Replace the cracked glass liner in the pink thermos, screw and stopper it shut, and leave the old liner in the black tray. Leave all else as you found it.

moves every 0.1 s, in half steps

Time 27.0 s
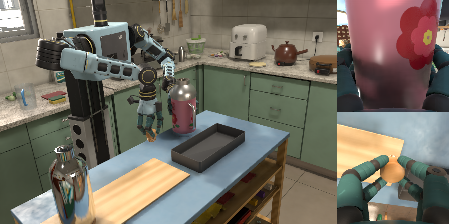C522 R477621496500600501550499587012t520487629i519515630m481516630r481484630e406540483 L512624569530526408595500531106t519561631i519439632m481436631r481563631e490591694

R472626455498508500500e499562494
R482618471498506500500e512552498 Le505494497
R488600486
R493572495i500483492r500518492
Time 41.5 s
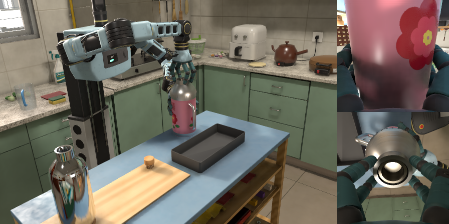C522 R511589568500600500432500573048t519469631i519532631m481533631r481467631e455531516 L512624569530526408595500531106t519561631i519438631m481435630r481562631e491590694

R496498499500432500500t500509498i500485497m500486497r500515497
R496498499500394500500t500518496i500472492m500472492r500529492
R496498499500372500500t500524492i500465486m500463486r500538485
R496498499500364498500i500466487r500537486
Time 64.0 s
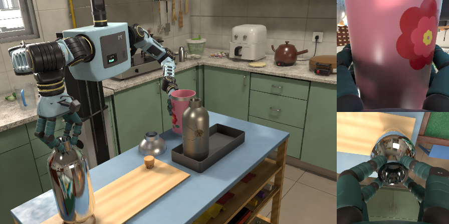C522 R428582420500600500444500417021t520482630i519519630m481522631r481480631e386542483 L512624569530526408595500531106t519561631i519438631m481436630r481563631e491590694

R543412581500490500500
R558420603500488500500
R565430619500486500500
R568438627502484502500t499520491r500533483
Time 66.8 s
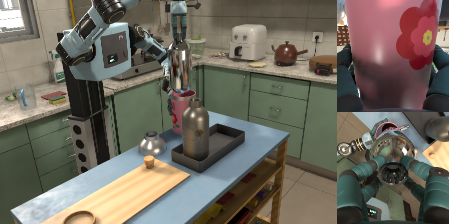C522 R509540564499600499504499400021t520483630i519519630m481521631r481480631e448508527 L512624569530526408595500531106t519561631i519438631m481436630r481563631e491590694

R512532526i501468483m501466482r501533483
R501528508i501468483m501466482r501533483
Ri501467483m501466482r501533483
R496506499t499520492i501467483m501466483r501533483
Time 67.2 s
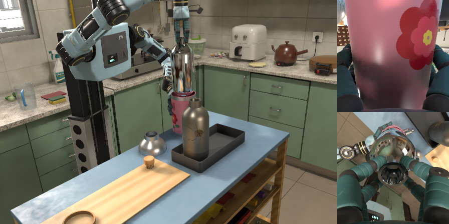C522 R512546569500600499506500400021t519482630i519519630m481521631r481480631e450510528 L512624569530526408595500531106t519561631i519438631m481436630r481563631e491590694

Ri501467483m501466483r501533483
Ri501468483m501466482r501533483
Ri501468483m501466482r501533483
R496496499i501468483m501466482r502532483
Ri502468483m502466483r502532484
R494496497t498519492i502468483m502467483r502532484
R492496497i502468483m502467483r502532484
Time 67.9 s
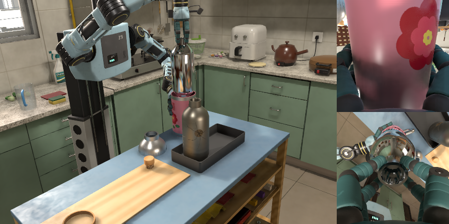C522 R512546569500600500505500400021t519482630i519519630m481521631r481480631e450510528 L512624569530526408595500531106t519561631i519438631m481436630r481563631e491590694

Ri502468483m502466483r502532484
Ri502468483m502467483r502532484
Ri502468483m502467483r502532484
Ri502468483m502467483r502532484
Ri502468483m502467483r502532484
R496498499i502468483m502467483r502532484
R496502497i502468483m502467483r502532484
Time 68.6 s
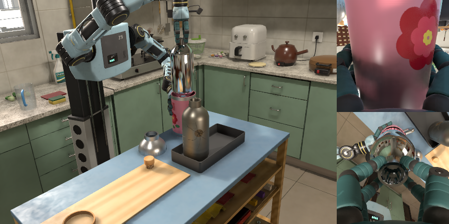C522 R512546569500600500505500400021t519482630i519519630m481521631r481480631e450510527 L512624569530526408595500531106t519561631i519438631m481436630r481563631e491590694

R496506497i502468483m502467483r502532484
R496510497i502468483m502467483r502532484
R496510497i502468483m502467483r502532484
R496512499500498500500i502468483m502467483r502532484
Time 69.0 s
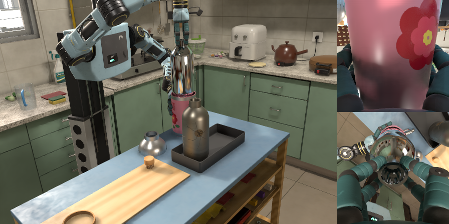C522 R512548569500600500505500400021t519482630i519519630m481521631r481480631e450510527 L512624569530526408595500531106t519561631i519438631m481436630r481563631e491590694

R496512499500496500500i502468483m502467483r502532484
R496512499500488500500i502468483m502467483r502532484
R496510499500476500500i502468483m502467483r502532484
R496510499500462500500i502468483m502467483r502532484
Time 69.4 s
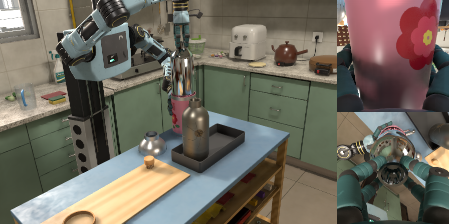C522 R512550568500600500511500401021t519482630i519519630m481521631r481480631e450511526 L512624569530526408595500531106t519561631i519438631m481436630r481563631e491590694

R496508499500442500500i502468483m502467483r502532484
R496506499500426500500i502468483m502467483r502532484
R496506499500414500500i502468483m502466483r502532484
R496506499502410500500i502468483m502466483r502532484
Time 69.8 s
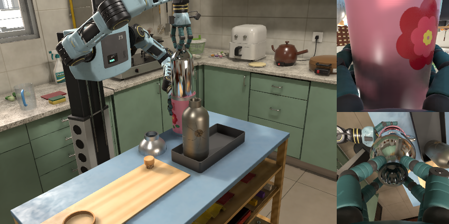C522 R512552569500600499542500409021t519482630i519519630m481521631r481480631e451514524 L512624569530526408595500531106t519561631i519438631m481436630r481563631e491590694

R496506499502410500500i502468483m502466483r502532484e505514493
R496506499502412500500i502468483m502467483r502532484
R496506499500418500500i502468483m502467483r502532484
R496506499500430500500i502468483m502467483r502532484
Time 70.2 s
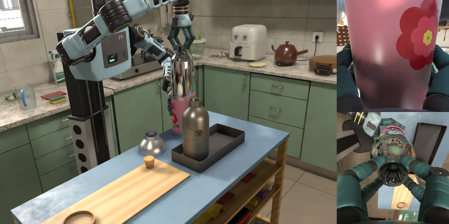C522 R512553569500600500584500446021t519482630i519519630m481521631r481480631e452516523 L512624569530526408595500531106t519561631i519438631m481436630r481563631e491590694

R496502499500454500500i502468483m502466483r502532484
Ri502468483m502466483r502532484
Ri502468483m502466483r502532484
Ri502468483m502466483r502532484
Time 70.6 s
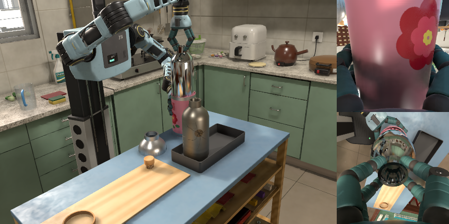C522 R512554569500600500594500465021t519482630i519519630m481521631r481480631e453517523 L512624569530526408595500531106t519561631i519438631m481436630r481563631e491590694

R496498499i502468483m502466483r502532484
Ri502468483m502466483r502532484
Ri502468483m502466483r502532484
Ri502468483m502466483r502532484
R496498499i502468482m502466482r502532484
Ri502468482m502466482r502532484
Ri502468482m502466482r502532484
Ri502468483m502466482r502532484
Ri502468483m502466482r502532484
Ri502468482m502466482r502532484
Ri502468482m502466482r502532484
R496512499i502468482m502466482r502532484
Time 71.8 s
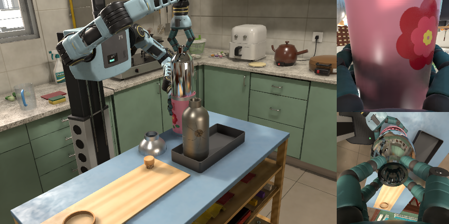C522 R512554569500600500593500464021t519482630i519519630m481521631r481480631e453517523 L512624569530526408595500531106t519561631i519438631m481436630r481563631e491590694

R496536499i502468482m502466482r502532484
R496564497i502468482m502466482r502532484
R496584497i502468482m502466482r502532484
R496596499i502468482m502466482r502532484
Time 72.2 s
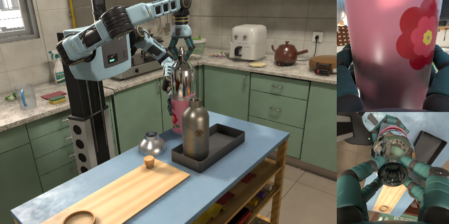C522 R512565568500600500593500464021t519482630i519519630m481521631r481480631e454521520 L512624569530526408595500531106t519561631i519438631m481436630r481563631e491590694

R496602499i502468482m502466482r502532484e507538481
R496602499i502468482m502466482r502532484e505536482
R496600499i502468482m502466482r502532484
R496586499i502468482m502466482r502532484
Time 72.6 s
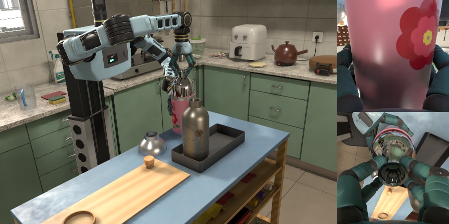C522 R512581568499600500593501464021t519482630i519519630m481521631r481480631e455527517 L512624569530526408595500531106t519561631i519438631m481436630r481563631e491590694

R496566499i502468482m502466482r502532484
R496544499i502468482m502466482r502532484
R496526499i502468482m502466482r502532484
R496514499i502468482m502466482r502532484
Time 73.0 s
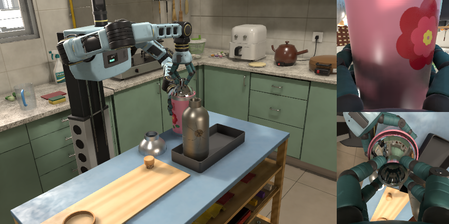C522 R512591568499600500593501464021t519482630i519519630m481521631r481480631e456532516 L512624569530526408595500531106t519561631i519438631m481436630r481563631e491590694

R496506499i502468482m502466482r502532484 Lt499467503i501539503m501548503r501465504
Ri502468482m502466482r502532484 Li501539503m501548503r501465504
Ri502468482m502466482r502532484 Li501539503m501548503r501465504
Ri502468482m502466482r502532484 Li501539503m501548503r501465504
Ri502468482m502466482r502532484 Li501539503m501548503r501465504
R498496500i502468482m502466482r502532484
Ri502468482m502466482r502532484
Ri502468482m502466482r502532484
Ri502468482m502466482r502532484
R496500499t499516494i502473487m502472487r502527488
Rt500506498i501489496m501489496r501511497
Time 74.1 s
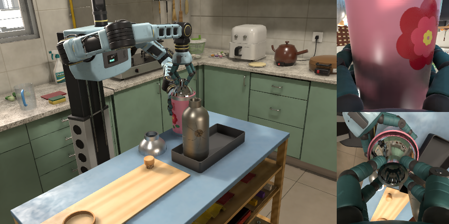C522 R512591569500600500593500464021t519482630i519519630m481521631r481479631e456532516 L512624569530526408595500531106t518561631i519438631m481436630r481563631e491590694

R496502499500502498500t500499500i500501500m500501500r500499500
R496502497500504498500t500497500i500503500m500503500r500497500
Rt499496500i500504500m500504500r500496500
R496500497500504500500t499483500i500516500m500515500r500485499
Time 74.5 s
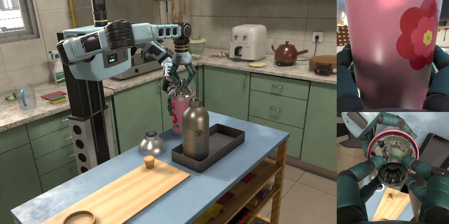C522 R511592568500600500593500463030t519477630i519523630m481526631r481475631e456532516 L512624569530526408595500531106t518561631i519438631m481436630r481563631e491590694

R498494500500504500500t499468499i500531499m500530499r500471499
R498474500t500460498i500537499m500535499r500466499
R496454499t500475500i500526500m500524500r500475500
R486448488t500490500
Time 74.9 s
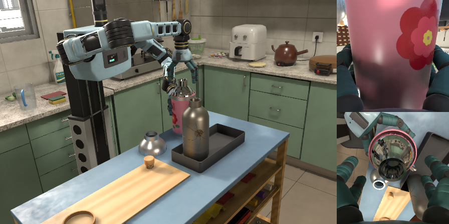C522 R512588568500600500592500461100t519440630i519556631m481557631r481445631e455531516 L512624569530526408595500531106t518561631i519438631m481436630r481563631e491590694

R472456474t500500501i500504500
R448470444
R423482418500498502500 L498498500
R402492397
